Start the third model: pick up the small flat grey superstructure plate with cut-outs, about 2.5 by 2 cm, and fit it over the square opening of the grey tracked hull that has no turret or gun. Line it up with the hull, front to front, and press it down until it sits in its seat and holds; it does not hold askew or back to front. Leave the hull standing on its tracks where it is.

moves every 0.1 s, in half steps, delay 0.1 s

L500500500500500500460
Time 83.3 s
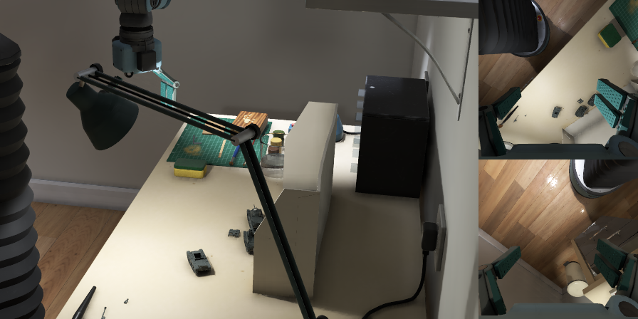C524 R336657478500600500582500558120e308617529 L452642616500600500582500558120e453592676

L506504498500490500460
L518510494500472500460
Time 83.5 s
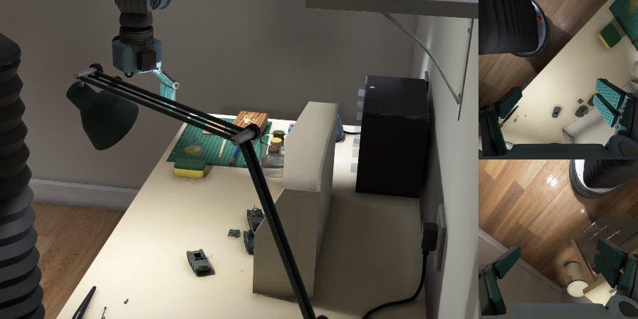C524 R336657478500600500582500558120e308617529 L453642616500600500581500558112e453592676

L530514487500456500460
L538518483500444500460
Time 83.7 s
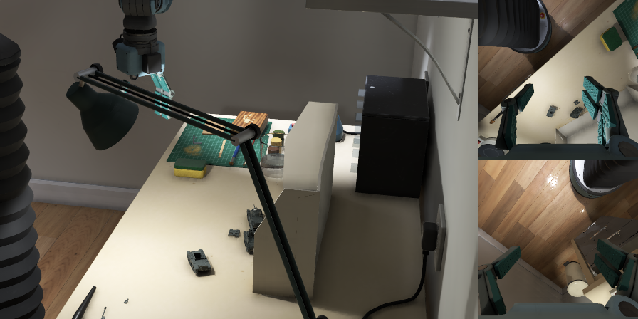C524 R336657478500600500582500558120e308617529 L456644615499600500570500571067e452597674

L546522481500432498461
L550526481500424498500
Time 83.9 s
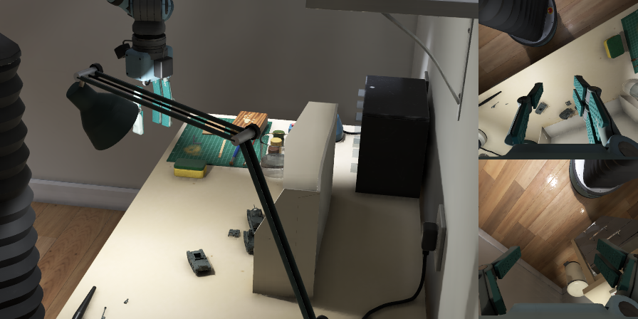C524 R336657478500600500582500558120e308617529 L459645613499600500557501582046e451599672

L554528479500418498500
L558530477500414496500
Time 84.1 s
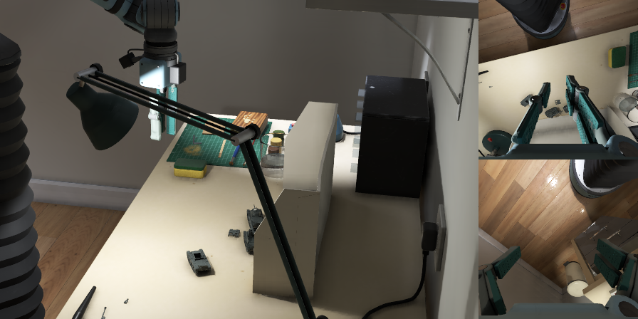C524 R336657478500600500582500558120e308617529 L465648611498600500531500595028e450604669

L560532475500410496500
L560532475500408496500
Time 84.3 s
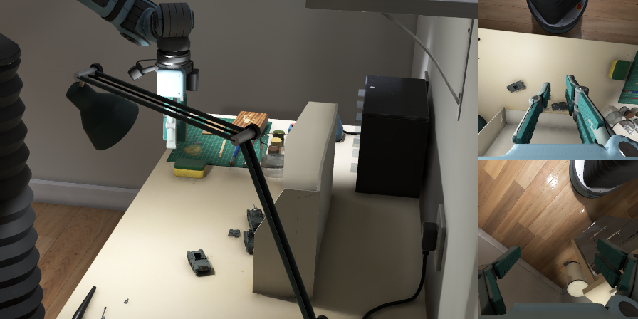C524 R336657478500600500582500558120e308617529 L473652608498600500491500600028e448610661

L562530475500408496500
L562530475500408496500
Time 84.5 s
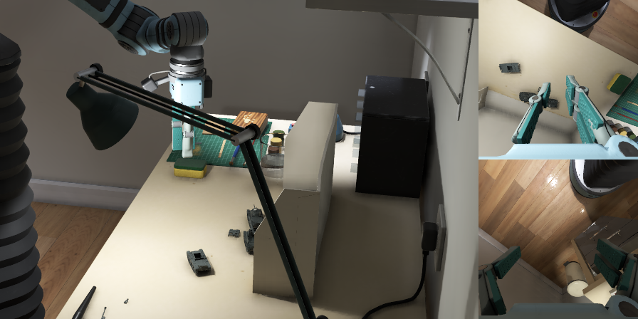C524 R336657478500600500582500558120e308617529 L478655606498600500466499594028e448612658

L558528477502412494500
L556528479502416494500
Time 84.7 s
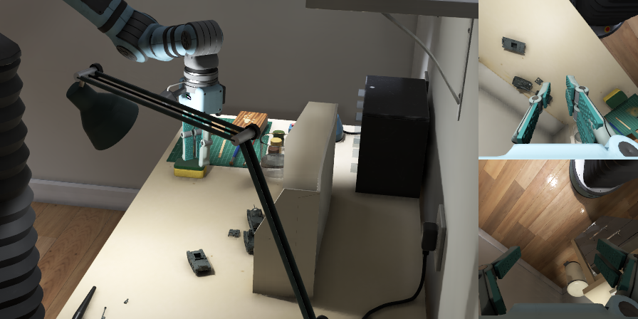C524 R336657478500600500582500558120e308617529 L484658604497600500438498578028e449613651

L552526479500422494500
L548522481500428494500
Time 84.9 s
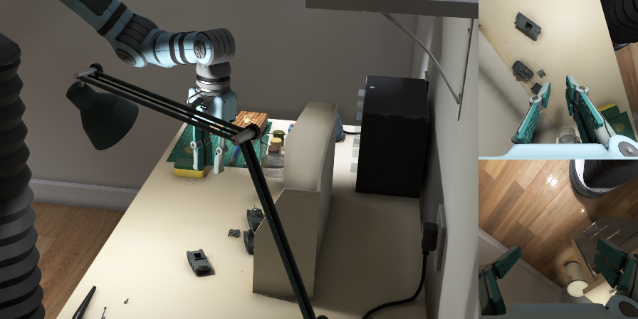C524 R336657478500600500582500558120e308618529 L490662602498600500417498556028e449614645

L542518485500440494500
L534516487500450496500
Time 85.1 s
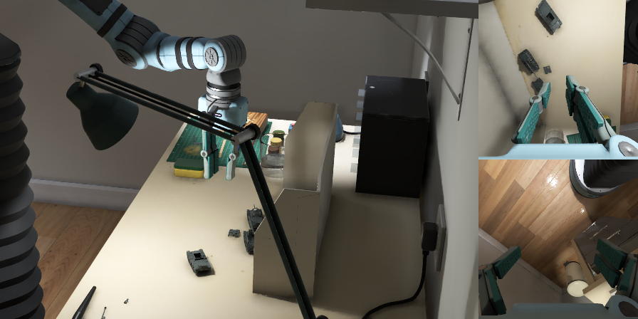C524 R336657478500600500582500558120e308618529 L494664600498600500406498534028e450613640

L522510492500466496500
L510504496500484496500
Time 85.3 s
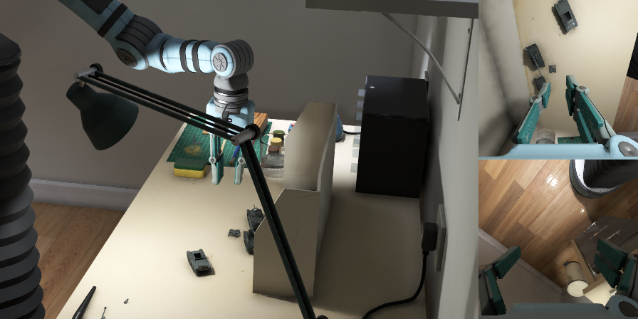C524 R336657478500600500582500558120e308617529 L497666599498600500402498518028e451612636

hold
hold
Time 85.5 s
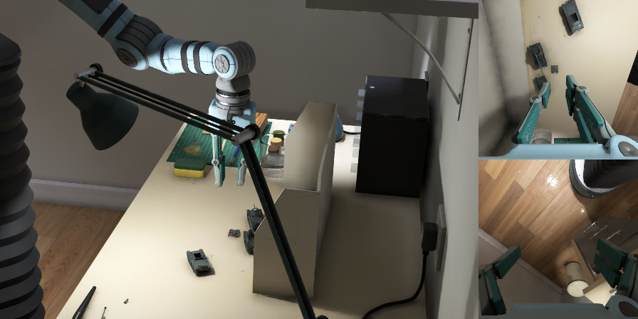C524 R336657478500600500582500558120e308617529 L498666598499600500401499514028e451612635

hold
R500506500 L500506500
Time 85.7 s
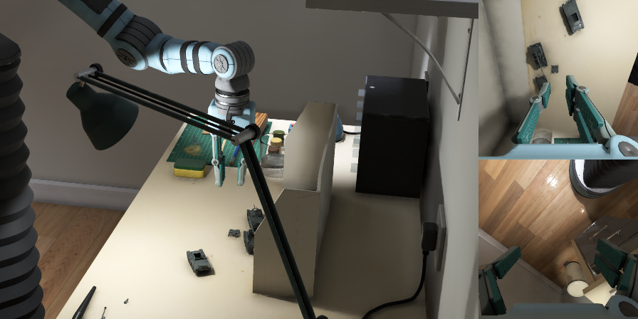C524 R336657478500600500582500558120e308617529 L498666598500600500401500514028e451612635

R500520500e500518500 L500520500e500518500
R500536500e500536500 L500536500e500536500
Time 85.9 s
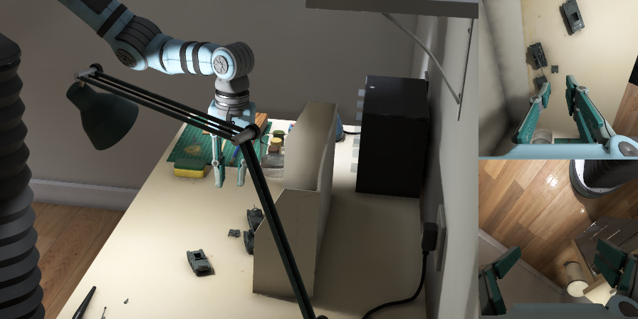C524 R336658478500600500582500558120e308618529 L498667598500600500401500514028e451612635

R500548500e500548500 L500548500e500548500
R500550500e500546502 L502550498e500546500
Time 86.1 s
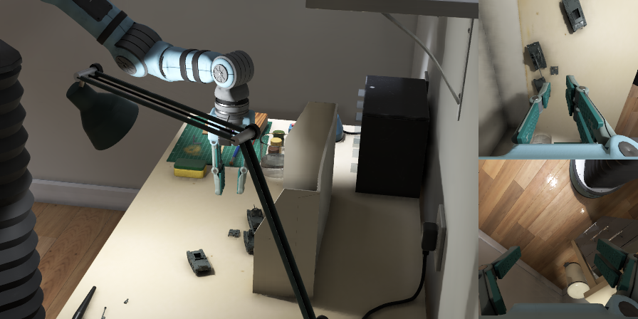C524 R336664478500600500582500558120e308623529 L498673598500600500401500514028e451618635

R500546500e500546502 L500546500e500544500
R500534500e500540498 L500534500e502542502
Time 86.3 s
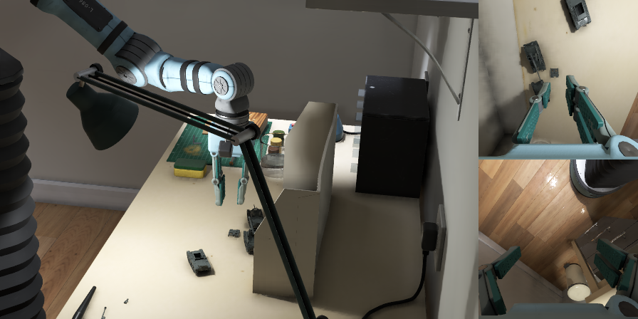C524 R336670478500600500582500558120e308628529 L498678598500600500401500514028e451623635

R500522500e500534496 L500522500e502534504
hold
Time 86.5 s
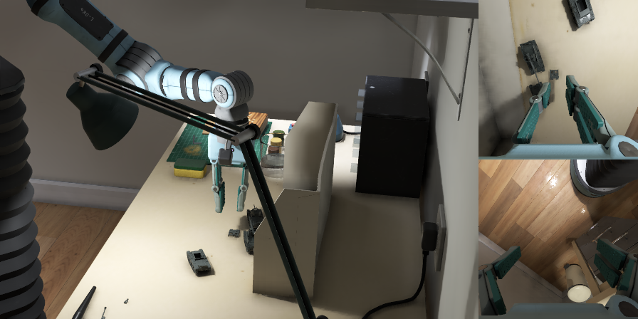C524 R336673478500600500582500558120e308632529 L498681598500600500401500514028e451627635

hold
hold
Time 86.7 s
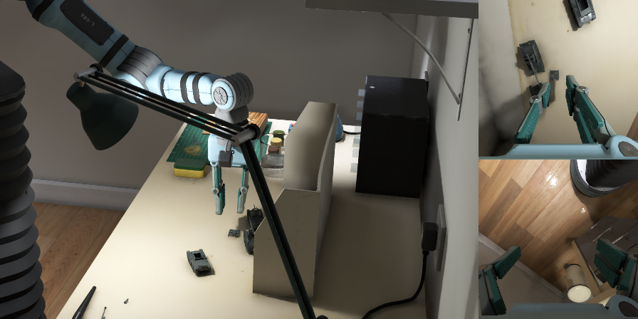C524 R336672478500600500582500558120e308633529 L498681598500600500401500514028e451628635

hold
hold
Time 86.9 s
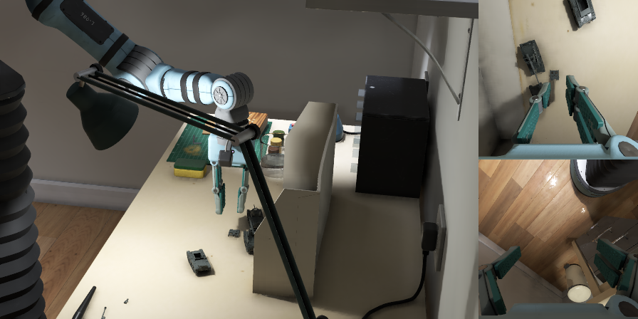C524 R336672478500600500582500558120e308633529 L498681598500600500401500514028e451627635

L502512500
L506526498500498500500
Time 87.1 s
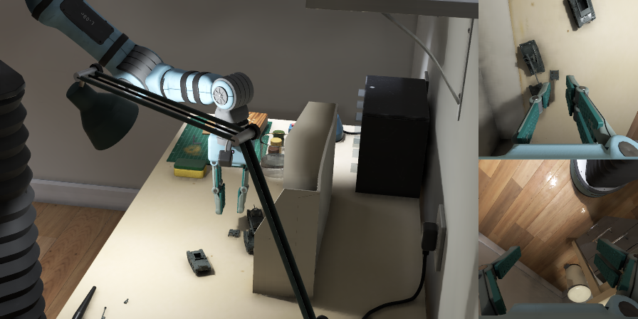C524 R336672478500600500582500558120e308633529 L498681598500600500401500514028e451627635

L508534496
L508538496
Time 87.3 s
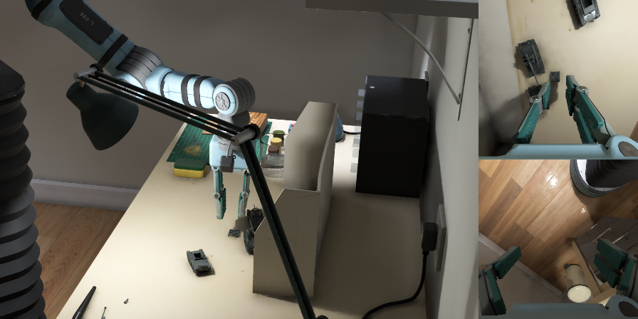C524 R336672478500600500582500558120e308633529 L499684598500600500401499513028e451627634

L506536496500498498500
L506530498
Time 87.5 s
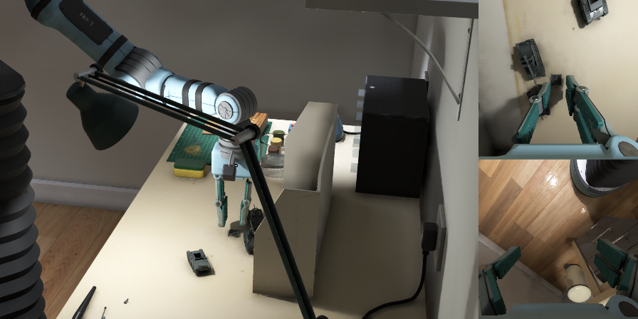C524 R336672478500600500582500558120e308633529 L500689598499600500401499513028e451627632

L502516498
hold
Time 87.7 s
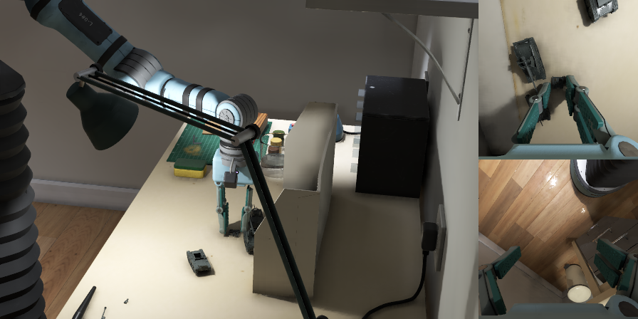C524 R336672478500600500582500558120e308633529 L500691597499600500401499512028e450627630

L500500500
hold
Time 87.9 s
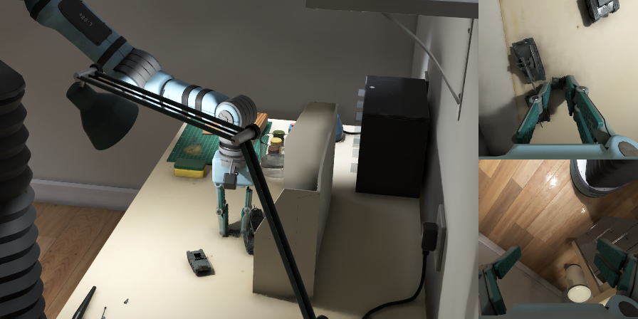C524 R336672478500600500582500558120e308633529 L500692597500600500401500512028e450627630

hold
L500504500
L500510500
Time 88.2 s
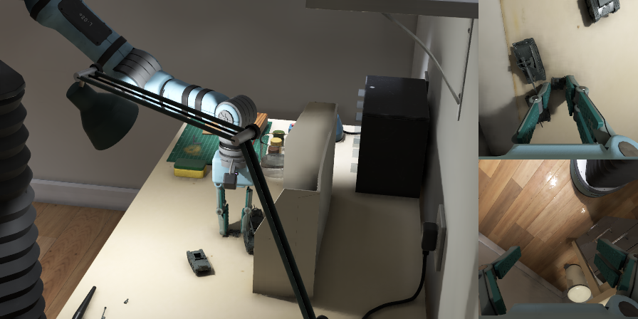C524 R336672478500600500582500558120e308633529 L500692597500600500401500512028e450627630

L500512498
L500512500
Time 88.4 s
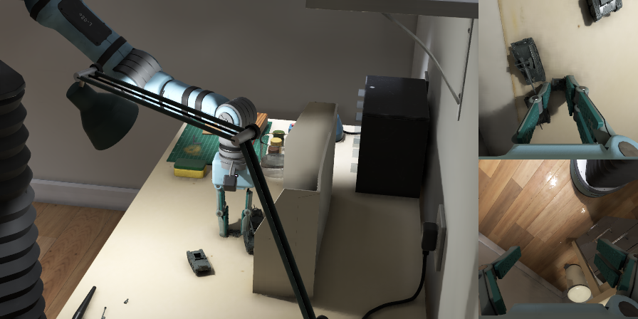C524 R336672478500600500582500558120e308633529 L500693597500600500401500513028e450627629

L500500500
hold
